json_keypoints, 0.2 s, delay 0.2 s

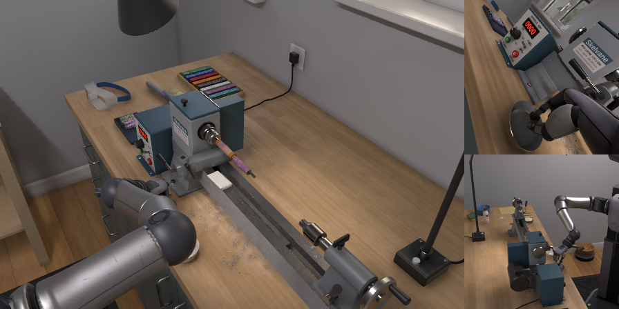R 592 -191 41, 25 -9 -96, 91 -33 26, 5, tips 13 26 104, 13 50 106, 6 37 56, -8 36 48. Camera -163 -558 817, 78 18 -60, 22 -98 0
{"arm": {"points": [562.1, -180.1, 156.8, 580.6, -186.8, 37.7, 603.0, -195.0, 44.3], "thumb": [13.5, 26.2, 104.2], "index": [13.3, 50.2, 105.5], "middle": [5.6, 36.8, 55.5], "ring": [-8.2, 35.7, 48.4]}}

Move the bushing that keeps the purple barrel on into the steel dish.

{"arm": {"points": [562.2, -179.5, 150.3, 582.9, -186.9, 31.9, 601.0, -193.6, 37.1], "thumb": [14.2, 32.9, 102.3], "index": [14.0, 44.6, 103.2], "middle": [5.5, 36.7, 56.2], "ring": [-8.2, 35.7, 48.3]}}
